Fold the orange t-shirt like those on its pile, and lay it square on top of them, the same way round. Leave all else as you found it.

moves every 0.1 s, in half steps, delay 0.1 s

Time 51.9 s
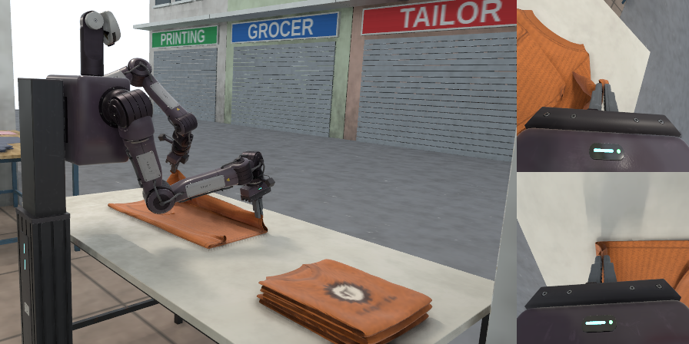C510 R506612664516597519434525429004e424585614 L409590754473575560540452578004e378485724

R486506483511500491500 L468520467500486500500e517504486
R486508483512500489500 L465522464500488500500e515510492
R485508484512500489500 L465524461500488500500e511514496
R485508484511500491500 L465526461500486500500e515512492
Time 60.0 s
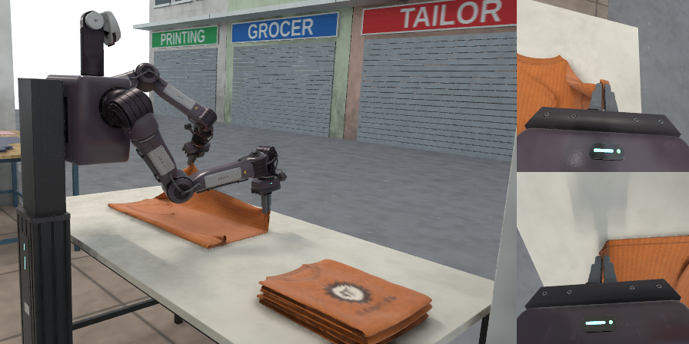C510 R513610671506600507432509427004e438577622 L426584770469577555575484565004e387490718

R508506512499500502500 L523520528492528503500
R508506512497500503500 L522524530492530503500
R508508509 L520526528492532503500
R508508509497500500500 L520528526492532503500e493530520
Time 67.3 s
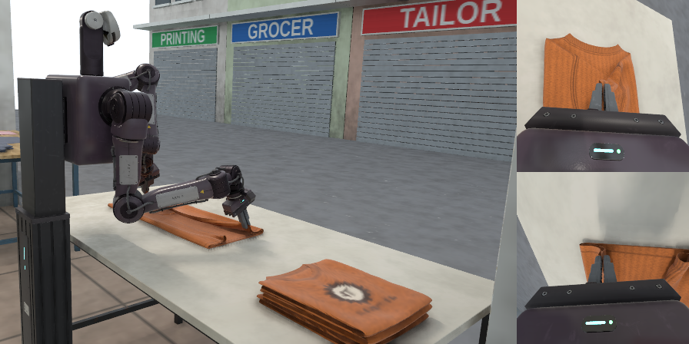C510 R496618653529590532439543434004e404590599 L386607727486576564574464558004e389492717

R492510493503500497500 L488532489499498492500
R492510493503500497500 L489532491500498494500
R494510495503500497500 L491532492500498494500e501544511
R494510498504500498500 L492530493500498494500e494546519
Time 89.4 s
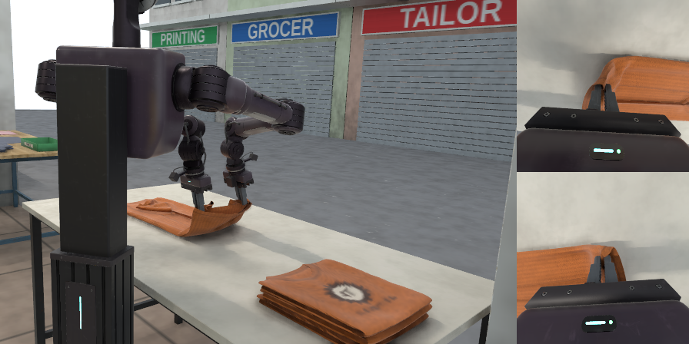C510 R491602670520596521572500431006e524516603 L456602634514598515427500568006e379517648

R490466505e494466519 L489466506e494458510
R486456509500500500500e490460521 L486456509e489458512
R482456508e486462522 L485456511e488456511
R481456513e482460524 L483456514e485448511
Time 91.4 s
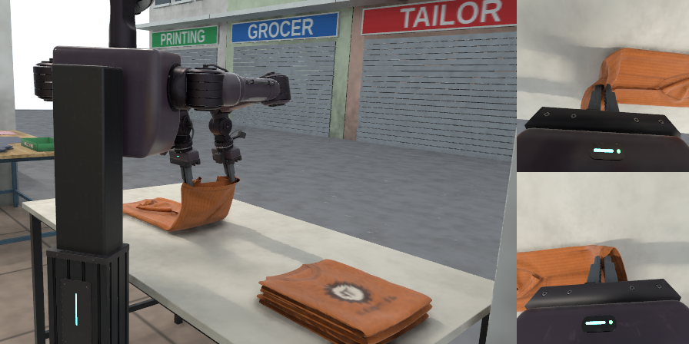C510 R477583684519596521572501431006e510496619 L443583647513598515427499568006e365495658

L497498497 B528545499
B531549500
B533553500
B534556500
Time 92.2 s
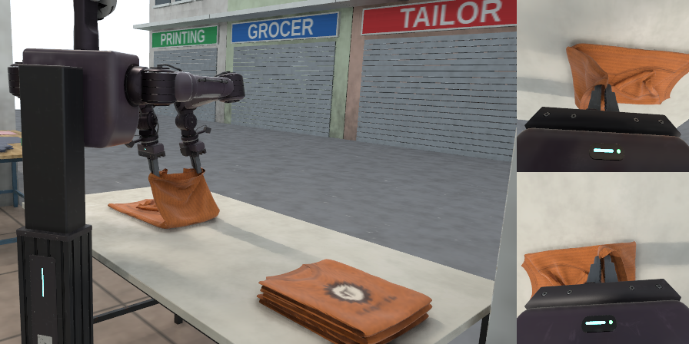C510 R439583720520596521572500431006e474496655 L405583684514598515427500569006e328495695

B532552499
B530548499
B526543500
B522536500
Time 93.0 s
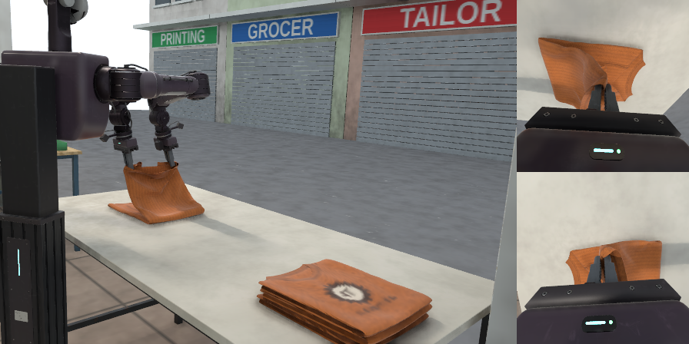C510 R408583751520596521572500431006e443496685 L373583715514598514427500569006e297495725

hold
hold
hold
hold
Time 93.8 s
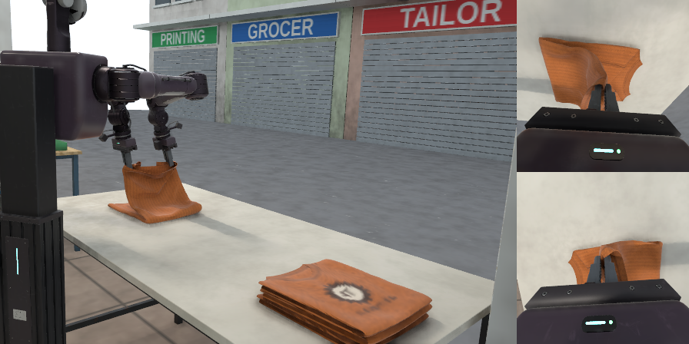C510 R407583752520596521572500431006e441496686 L372583716514598515427500569006e295495726

hold
hold
R494506500498500499500 L493506502498500499500
R487512502497500497500e476498519 L490514505497500497500
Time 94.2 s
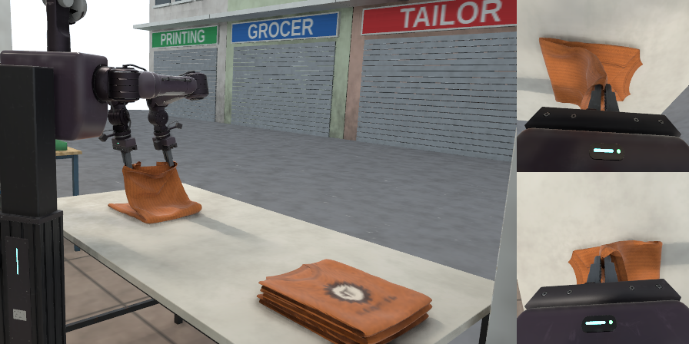C510 R407583752520596521572500431006e441496686 L372583716514598515427500569006e295495726

R483518504497500495500e468490522 L486520507497500495500
R485520505497500495500e462486525 L485520505497500495500
R483522504495500496500e458490527 L485522505497500495500
R482524506495498493500 L486524507495500493500
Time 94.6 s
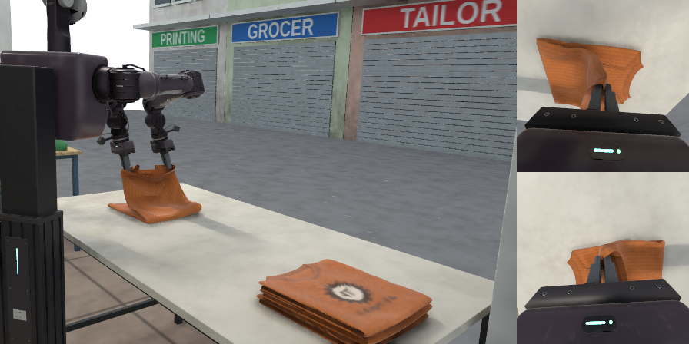C510 R405587753522596518572496431006e435494690 L370588717516598512427504569006e291498727

R482526506495498493500 L485528508494500495500
R481530507495500493500 L484528510494500495500
R481530507495500493500 L484530510495500493500
R482530508494500495500 L482530511494500492500
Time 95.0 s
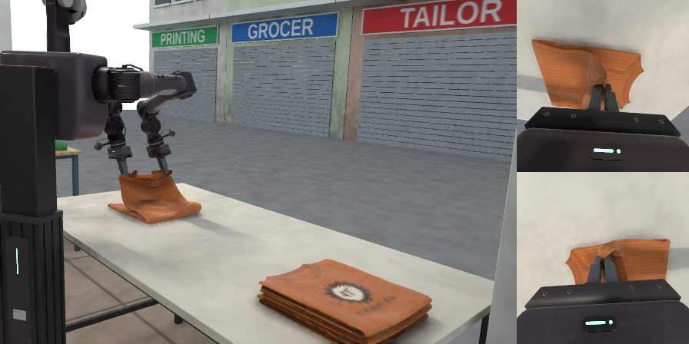C510 R401593755527595514572490432006e426497696 L367594719520598508428509568006e284502727

R482530508494500495500 L481532510494500492500
R481532510494498492500 L482534508494500492500
R482534511494498492500 L484534510494500492500
R484534512495500493500 L485532511495500493500e478516494
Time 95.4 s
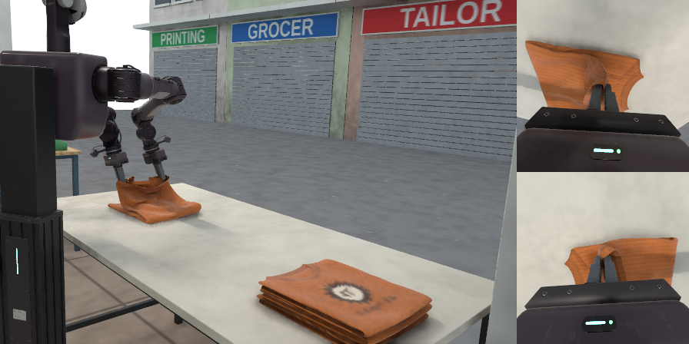C510 R397601758531594510572483433006e416502700 L363601722526597503428517568006e276507726

R485534511495500493490 L485532511494500495490e483512496
R486534509495500493500 L486532509492500493500e481516494
R486532509495500493500 L486532509494500492500e480518493
R488530508495500493500 L484532510495500493500
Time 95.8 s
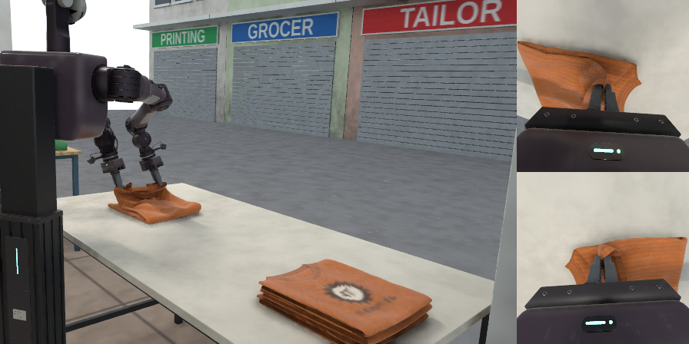C510 R394608761536593506571477433006e402509702 L361608725530595499429523567006e271511725

R488528505494500495500 L486528509495500493500
R490522502495500496500 L491526508495500493500
R493508499500500497500 L495514503
R501496496
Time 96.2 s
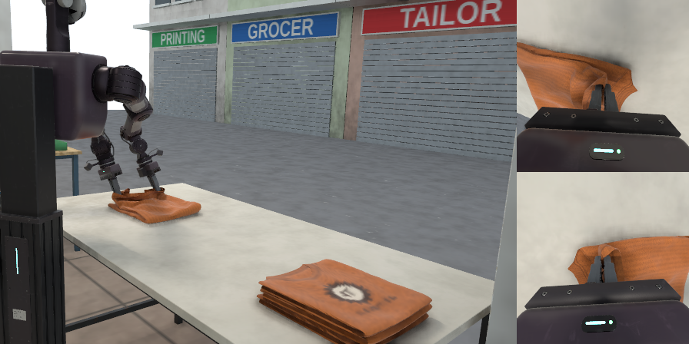C510 R391616763540592501570470435005e382520699 L357616727535593494431530566005e267515724

hold
L503500497
hold
hold
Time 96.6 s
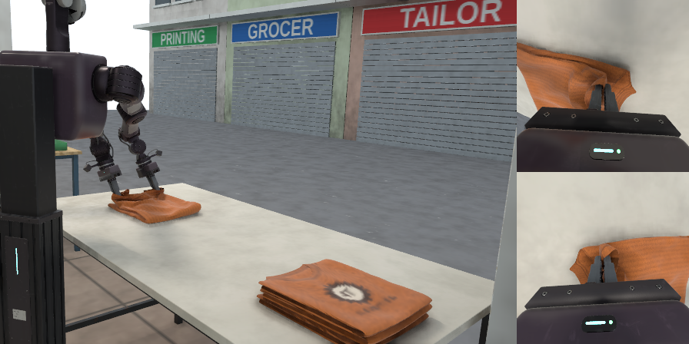C510 R390616764540592501570470435005e380522698 L357616728535593494431530566005e267515724

hold
hold
hold
hold
R504496490 L503498497
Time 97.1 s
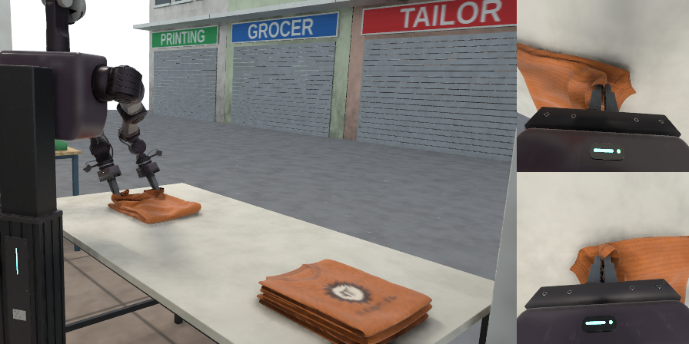C510 R390616764540591501570470435005e380522698 L357616728535593494431530566005e267515724

R506496487 L504498493 B502502500
R510496482 L508498488 B504504500
R511498481 L510498485 B506505500
R513498476 L512500484 B507507500
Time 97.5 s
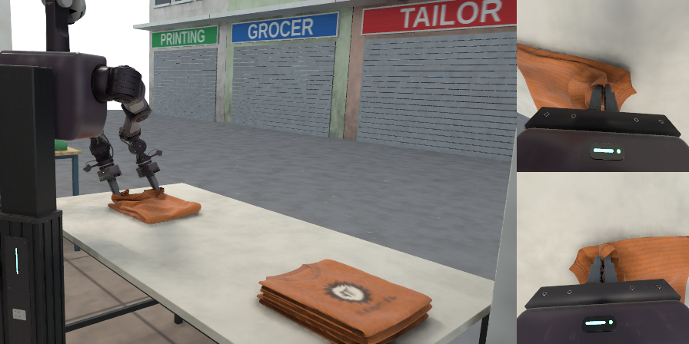C510 R391616763540591502570470435005e385519701 L357616727535593494431530566005e267515725

R515498473 L513500479 B508508500
R515496473 L514498475 B509509500
R515496471 L516498472 B510510500
R518498470 L516498472 B511511500
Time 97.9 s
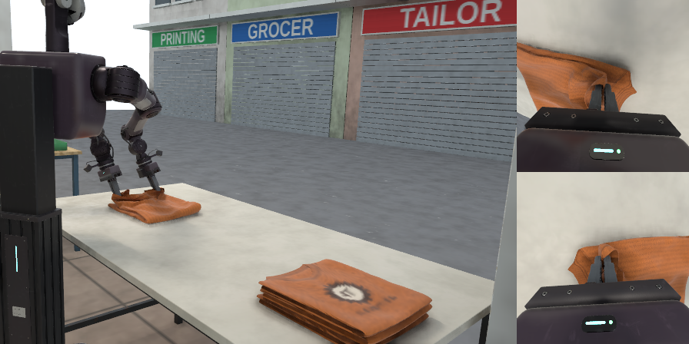C510 R391616763540592502570471435005e393515706 L357616728535593494431530566005e266516729

R518500470 L515498473 B511510500
R516498472 L517498475 B510510500
R517498475 L517498475 B509509500
R514498478 L513498476e516498503 B509508500
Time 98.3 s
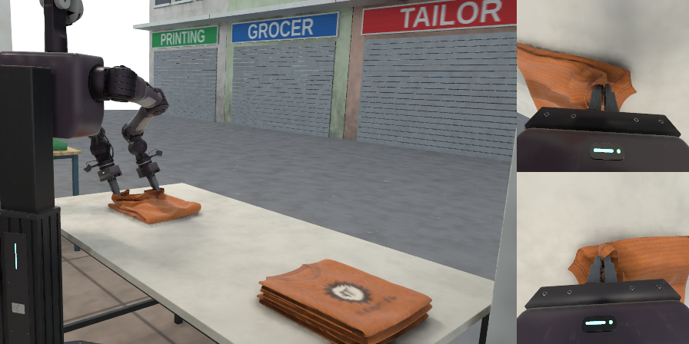C510 R391616763540592502570471435005e399513711 L357616728535593494431530566005e265518734

R510498479 L510500479e516498503 B507507500
R509498484 L509498487e510502501 B505506500
R508498488 L505498491 B504504499
L504498493
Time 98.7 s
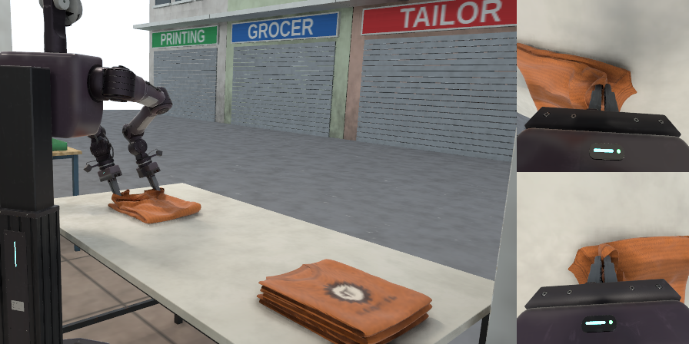C510 R391616763540592502570471434005e401512714 L357616727535593494431530566005e265518739

R502498494
hold
hold
hold
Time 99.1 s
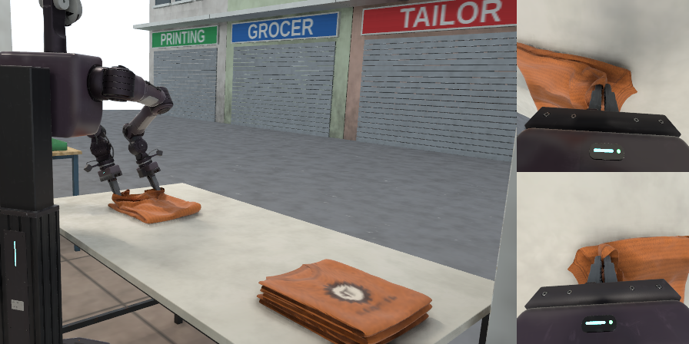C510 R391616763540592501570470434005e402512715 L357616727535593494431530566005e266518739

hold
R497504500497500497500 L496504502497500497500
R495512503497500495500 L495510503495500496500
R492516506495500493500 L490516505495500493500
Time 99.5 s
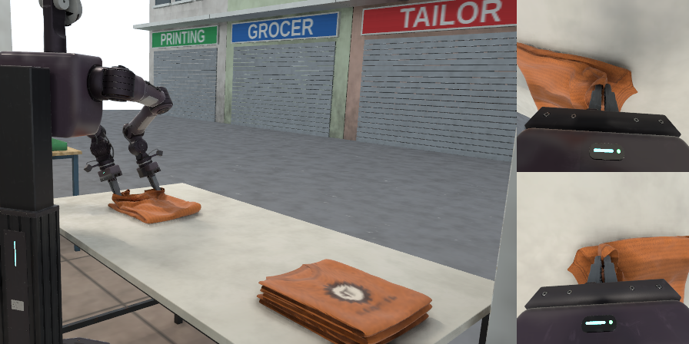C510 R391616763540591501569470434005e400512715 L358616727536593494431531566005e265519739

R491516508494500492500 L489518506494498492500
R492516506494500492500 L491516508495498493500
R492512506495498493500 L493512505495500496500
R496506502 L497506500497500497500
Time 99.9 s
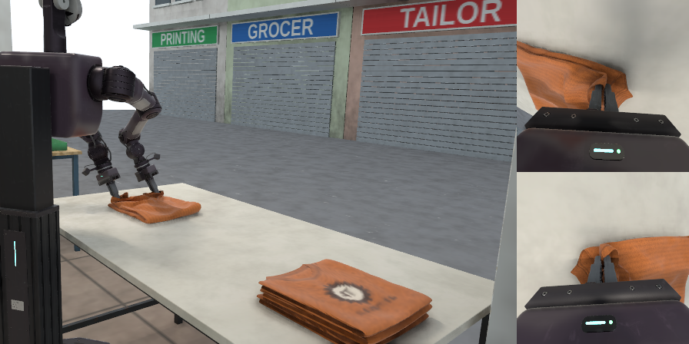C510 R389620765545589497568464436005e389518715 L356620729540591490432536564005e261521738

R500500497500500500500
hold
hold
hold
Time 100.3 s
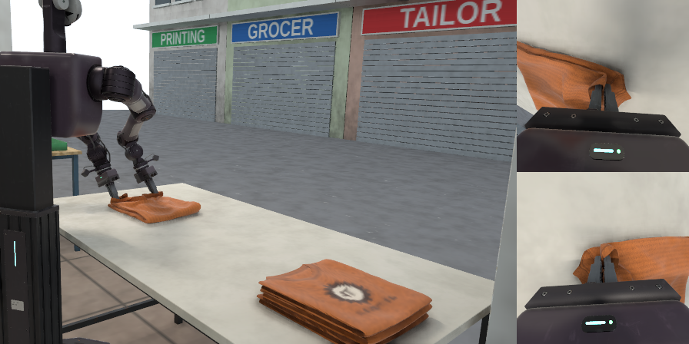C510 R389621766547588496567461437005e385520715 L355621730541590489433539563005e260522737

hold
R502498494
hold
R502496494
hold
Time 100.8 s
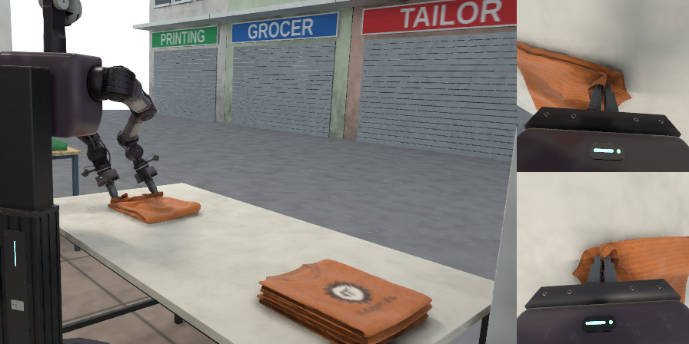C510 R389621766547588496567461437005e385520715 L355621730541590489433539563005e260522737

hold
hold
R498498499500500500514 L497500500500500500514
R494498500500500500517 L495500503500500500517
R492498503 L492500506
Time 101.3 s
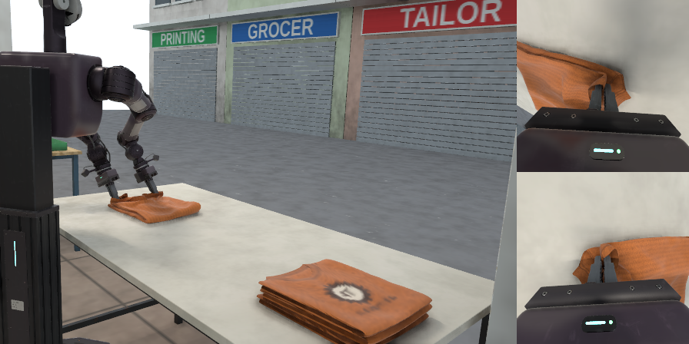C510 R389621766547588496567461437005e385520715 L355621730541590489433539563005e260522737

R490498505500500500522 L489498506500500500522
R490498505502500501500 L489498506502500501500
R490498505503500503500 L491498508503500503500
R489498506506500505500 L488500511505500507500
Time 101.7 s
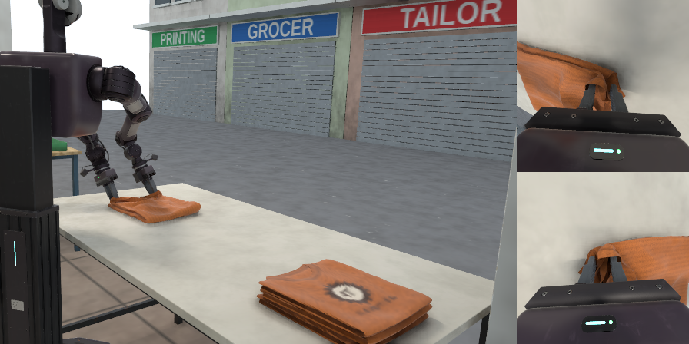C510 R386621768546589496567462436027e381521714 L352621732541591490432538563027e259521737

R486500509509500508500 L484502512508500509500
R487500512511500512500 L483502514509500511500
R483500514511500512500 L483500514511500512500
R483498514511500512500 L483500517512500513500e516484509
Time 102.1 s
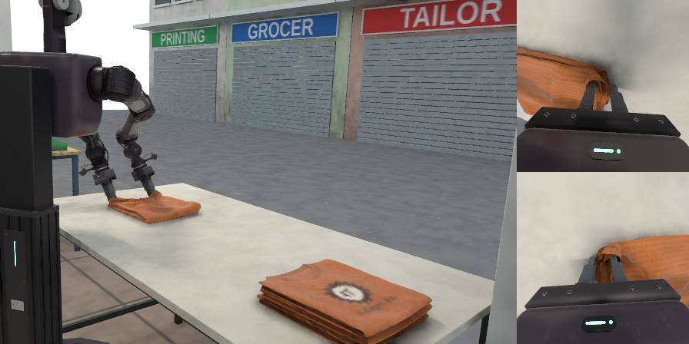C510 R383622771540592502569471434027e384520715 L349622736534594495430529565027e259520738

R480498514512500513500 L481500515512500513500
R483496514514500515500 L481496515514500515500
R484494512515500516500 L483494514515500516500
R487488512514500515500 L485490511514500515500
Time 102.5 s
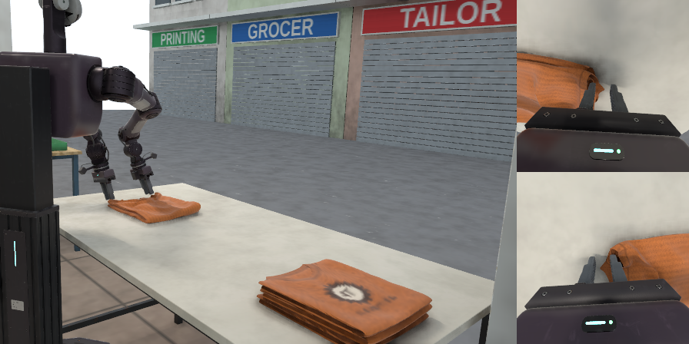C510 R378621775531595511572485432027e391517715 L345622740524597505428515568027e262517739

R486484509512500513500 L487484512512500513500
R489474506511500512500 L489476509511500512500
R492466503509500511500 L493468505509500511500
R497460500 L499460502
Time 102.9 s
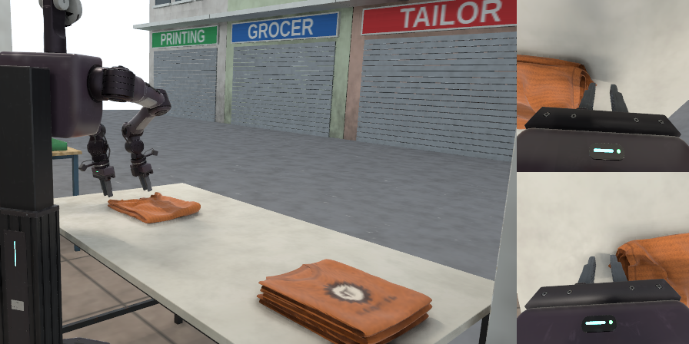C510 R376617778522596520572498431027e400514715 L342618742515598513427502568027e266514740

R501458496 L504458495
R504460493 L504460493e505476504
R508464491 L505462491
R511470491 L509468489
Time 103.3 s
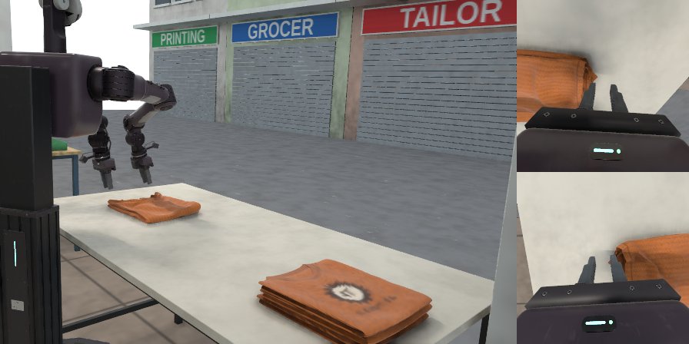C510 R376608777520596521573500431027e406508714 L342609742514598515427500568027e266509741

R511476491502500501500 L511476488
R507486492 L507486492
L503494497
hold
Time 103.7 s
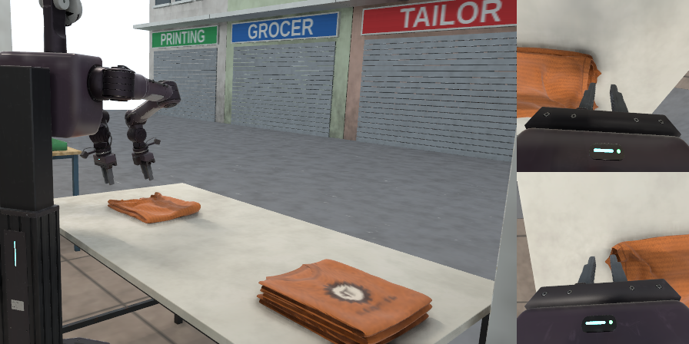C510 R378605776519596522573501431027e410505713 L344605740514598515427500568027e267507742

hold
hold
R500498497
hold
R498498499 L501498496
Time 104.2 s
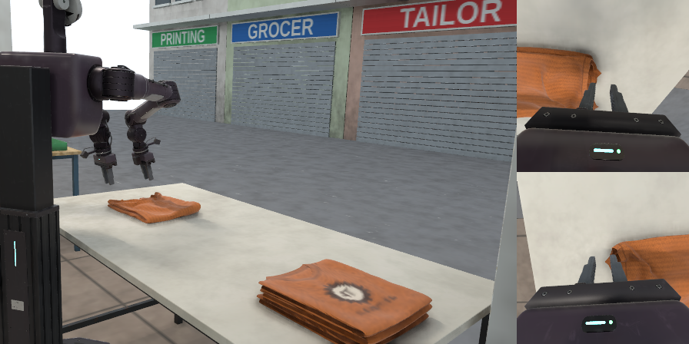C510 R378604776520596522573501431027e410505713 L344605741514598515427500568027e268507742

hold
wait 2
R500496497 L500496497
R500484497e492484503 L500486497e503486500
R500468497e492468503 L500470500e503470500
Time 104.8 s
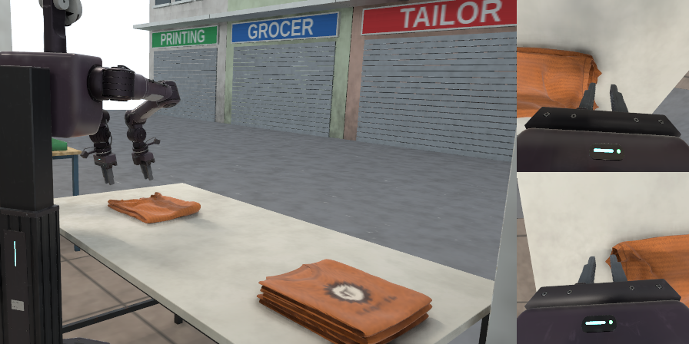C510 R378604776520596521573501431027e409505713 L344605740514598515427500568027e268506742

R500456497e493460502 L500456500e502460501
R501452496e496462502 L500450497e500460500
R500452497e496460502 L500452497e500458500
R500458497e493462502 L500458497e503460500
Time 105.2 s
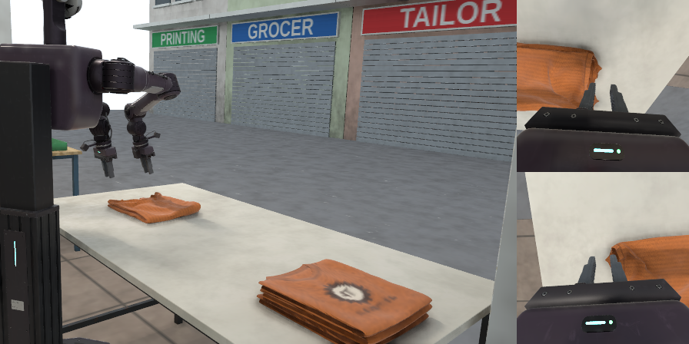C510 R378596776520596522573501431027e410496713 L344596740514598515427500568027e268498742

R500458497e493464502 L500460497e503460500
R500456497e494462500 L500458497e502458501
R500456497e493460502 L500456497e500460500
R500458497e493460502 L500456497e500460500
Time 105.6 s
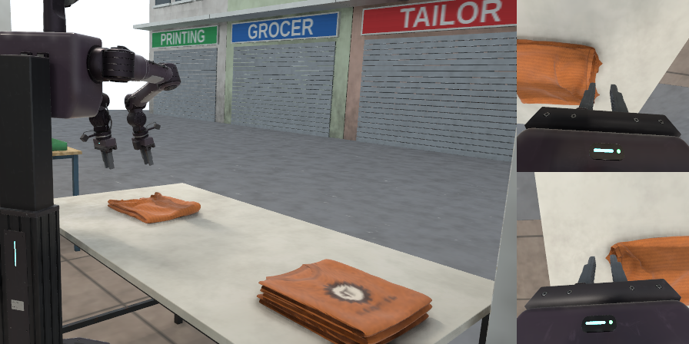C510 R378587777520596522573501431027e410487713 L344588740514598515427500568027e268489742

R500456497e493460502 L498456499e503458500
R500460497e493464502 L498462499e503460500
R500472497e490474502 L500474497e503470500
Le503486500
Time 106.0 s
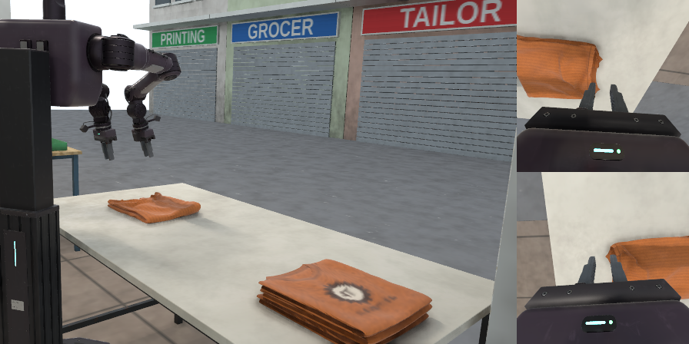C510 R378577776520596522573501431027e409478713 L344577740514598515427500568027e268479742

hold
hold
hold
hold
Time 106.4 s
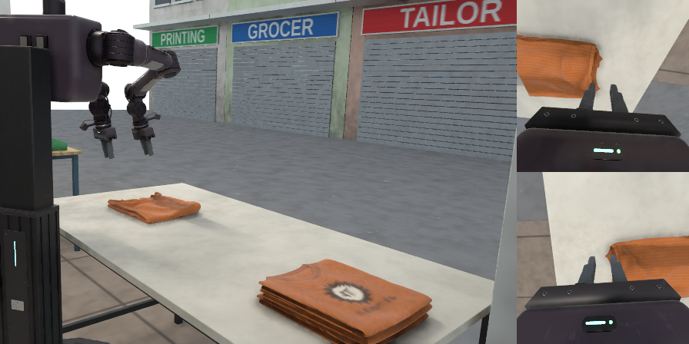C510 R378576776520596521573501431027e409476713 L344576740514598515427500568027e268478742

hold
B496495500
B490485500
B483475500
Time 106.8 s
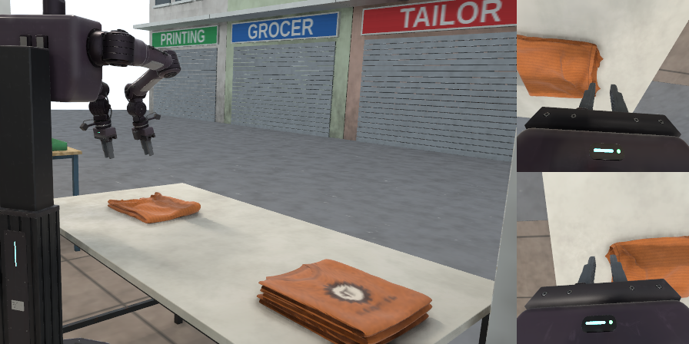C510 R378576776520596521573500431027e410476713 L345576740514598514427500568027e268478741

B477466500
B472459499
B468453500
B465449500
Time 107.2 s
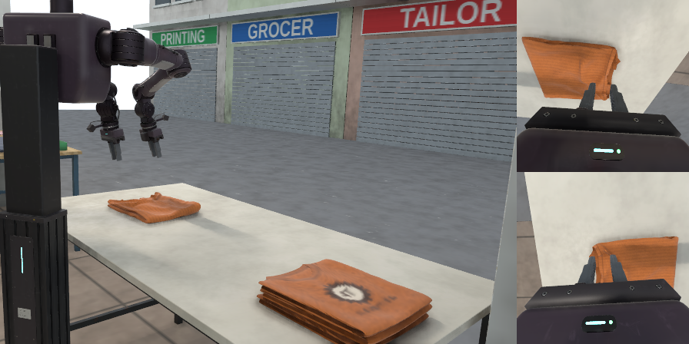C510 R392576761520596522573501431027e422476700 L359576725514598515427500569027e281478729

B464448500
B465449500
B467451500
B470455500
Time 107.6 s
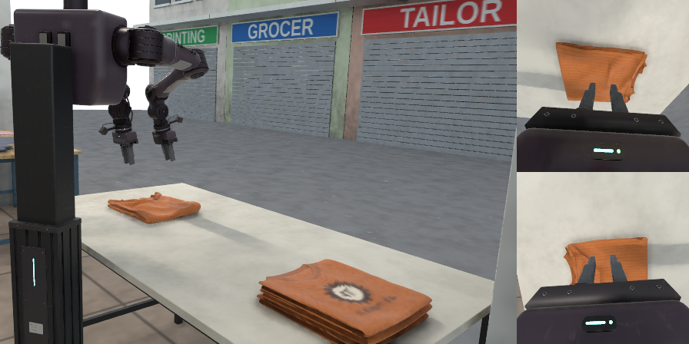C510 R411576741520596522573501431027e440476680 L378576704514598515427500568027e299478709

B474462500
B480471500
B486480500
B493490500
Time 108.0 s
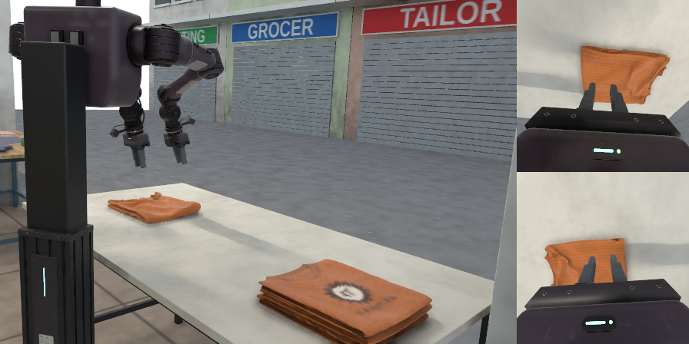C510 R425576726519596522573501431027e454476665 L391576690513598515427499568027e313478693

hold
hold
hold
R502496494500500500500
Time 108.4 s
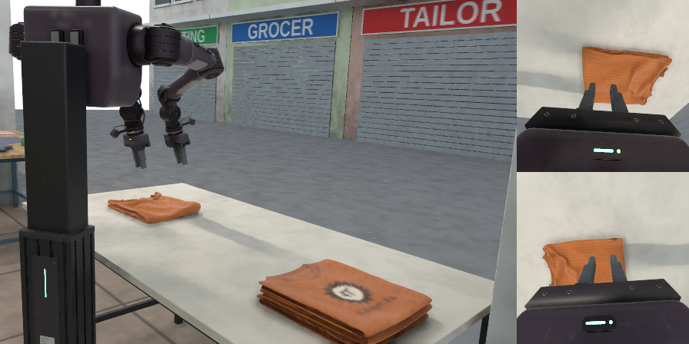C510 R425576726520596521573500431027e456476663 L391576690514598514427500568027e315478691

hold
hold
hold
hold
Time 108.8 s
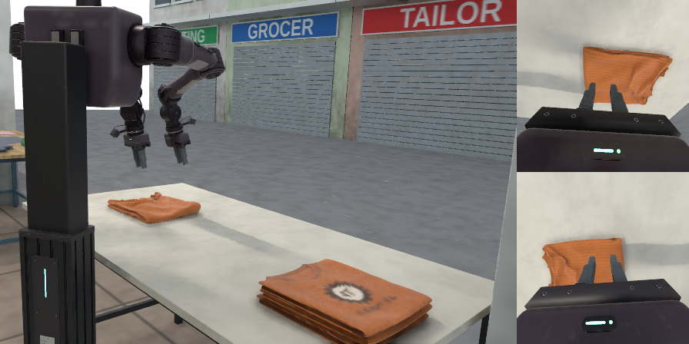C510 R425576725520596521573501431027e457476663 L392576689514598515427500568027e315478691

hold
R500500497500500500504 L498500499500500500504
R505508494499500502500 L504508493499500502500
R511518491497500503500 L509518489
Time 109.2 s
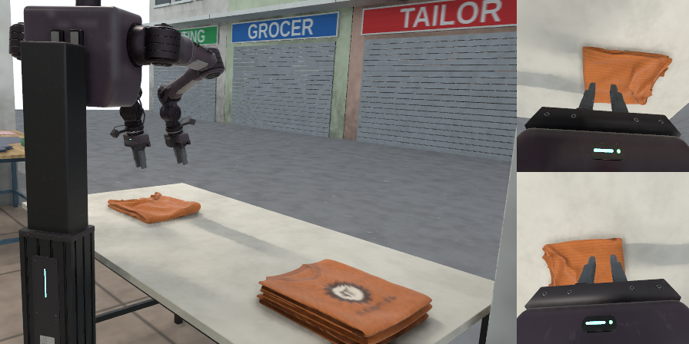C510 R425576726519596521573500431027e457476663 L392576690514598514427500568027e315478691

R515524489496500505500 L513526488497500503500
R516528488495500506506 L513528488496500505507
R517534486493500505500 L513532485496500505500
R519536485492500506503 L513536485496500505503
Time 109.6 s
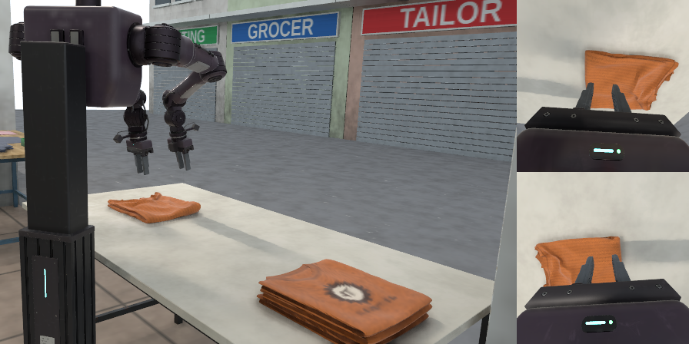C510 R428581724516597518573501431034e459479662 L394582688511599512427500568034e320481691

R519540485493500508500 L514540483496500505500
R519540485493500508503 L516540485495500503503
R520540483492500506500 L517538483495500503500e536522492
R519540485493500508504 L517538483496500505504e539520492
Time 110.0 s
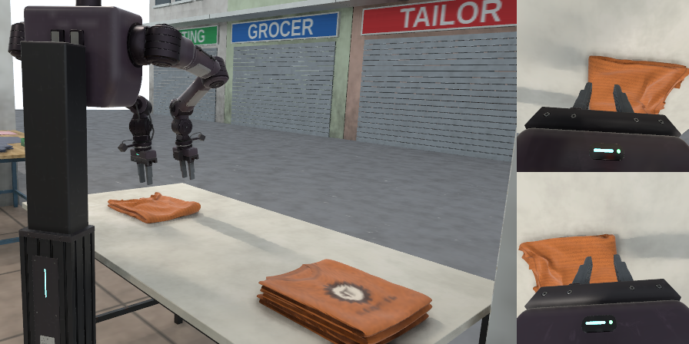C510 R433591721511599512573500431040e460484660 L398592684507599508427500568040e327487690

R519540485493500508500 L517540483496500505500e539524489
R520538483492500506503 L516542482496500505503
R519536485492500506500 L516538485496500505500
R517534486493500508500 L514536483495500503500
